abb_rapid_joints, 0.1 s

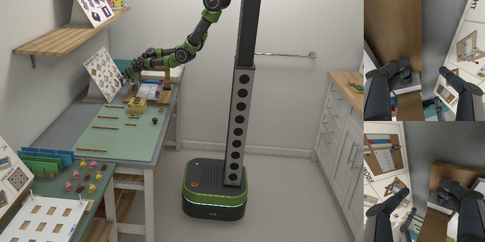R joints 5 13 65 59 -29 127, 670 -179 63, 34 32 -89, -91 -15 -40, 60, tips 0 -39 146, 12 38 146, -12 37 147. L joints -25 23 51 -27 -20 -130, 663 -54 53, 25 -27 -93, 96 0 26, 59, tips 0 39 145, 12 -37 147, -12 -37 147. Torso joints 816. Base. Camera 68 2134 949, 8 -88 -46, -99 -11 3
T_ROB_R: MoveAbsJ [5.0,13.4,64.7,58.9,-28.6,127.5], vmax, fine, tool0;
T_ROB_R: g_MoveTo 59.6;
T_ROB_R: Set_thumb [0.0,-39.4,145.6];
T_ROB_R: Set_index [11.5,37.6,146.5];
T_ROB_R: Set_middle [-11.5,37.0,146.7];
T_ROB_L: MoveAbsJ [-25.2,23.4,51.5,-27.5,-20.3,-130.2], vmax, fine, tool0;
T_ROB_L: g_MoveTo 58.9;
T_ROB_L: Set_thumb [0.0,38.9,145.3];
T_ROB_L: Set_index [11.5,-37.4,146.6];
T_ROB_L: Set_middle [-11.5,-36.9,146.7];
Set_torso [815.8];
Set_base [0.0,0.0,0.0];

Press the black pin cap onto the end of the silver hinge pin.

T_ROB_R: MoveAbsJ [4.8,13.4,64.5,59.1,-28.0,128.1], vmax, fine, tool0;
T_ROB_R: g_MoveTo 56.8;
T_ROB_R: Set_thumb [0.0,-40.1,145.5];
T_ROB_R: Set_index [11.5,38.0,146.5];
T_ROB_R: Set_middle [-11.5,31.1,145.7];
T_ROB_L: MoveAbsJ [-25.4,23.6,51.2,-29.5,-20.3,-127.5], vmax, fine, tool0;
T_ROB_L: g_MoveTo 57.3;
T_ROB_L: Set_thumb [0.0,39.1,145.3];
T_ROB_L: Set_index [11.5,-37.8,146.7];
T_ROB_L: Set_middle [-11.5,-33.4,146.7];
Set_base [0.1,0.0,0.0];
